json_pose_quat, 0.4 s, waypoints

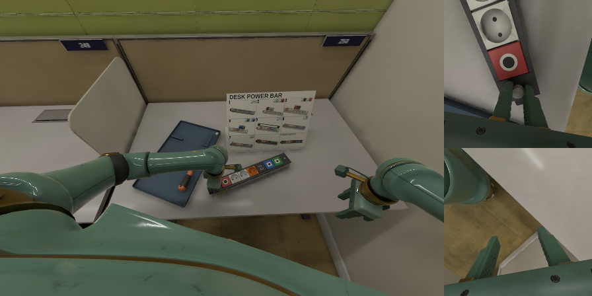R 346 -319 923, 0 0 -100, 96 -26 0, 58. L 350 110 807, 0 -1 -100, -99 -14 0, 17. Base. Head 16 54. Camera 116 20 1424, 56 16 -81, 27 -96 0
{"right": {"position": [0.346, -0.319, 0.923], "rotation": [0.000, -0.795, -0.607, 0.001], "gripper": 0.058}, "left": {"position": [0.350, 0.110, 0.807], "rotation": [0.003, 0.754, -0.656, 0.002], "gripper": 0.017}, "base": [0.000, 0.000, 0.000], "head": [0.275, 0.949]}

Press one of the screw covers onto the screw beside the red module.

{"left": {"position": [0.349, 0.110, 0.809], "gripper": 0.000}}
